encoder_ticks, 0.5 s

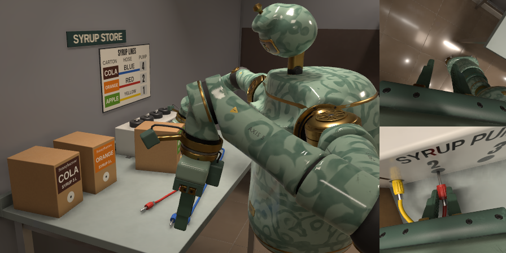R joints 31 95 -63 67 124 -34 3, 354 -758 911, 42 -23 -88, -49 -87 -1, 16. L joints 82 80 -52 130 141 -124 79, 366 338 1133, 19 -6 -98, -26 -97 1, 35. Torso joints 355. Base. Camera 406 908 1460, -8 -96 -28, -100 8 1
2401,3124,1335,2812,3454,1662,2085,16,2980,2957,1456,3529,3653,632,2947,35,355,0,0,2048

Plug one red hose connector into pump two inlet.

2417,3088,1361,2760,3446,1621,2078,0,2981,2954,1455,3528,3654,630,2950,35,355,0,0,2048
